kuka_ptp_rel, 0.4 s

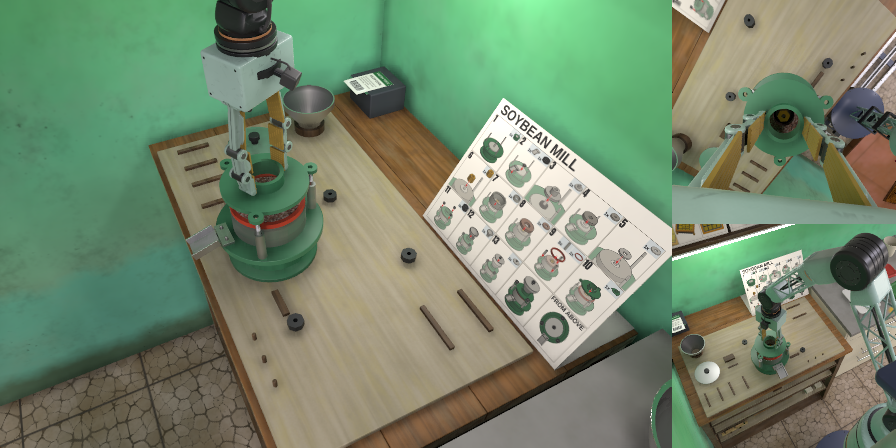R joints -21 32 114 0 35 84, 668 250 225, 0 0 -100, -89 -46 0, 73. Torso joints 230. Base. Camera 463 -462 835, 31 62 -72, 90 -44 0

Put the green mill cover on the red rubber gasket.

PTP_REL {A1 0.00, A2 0.42, A3 -0.04, A4 -0.01, A5 -0.38, A6 0.01}
GRIP(59.7)
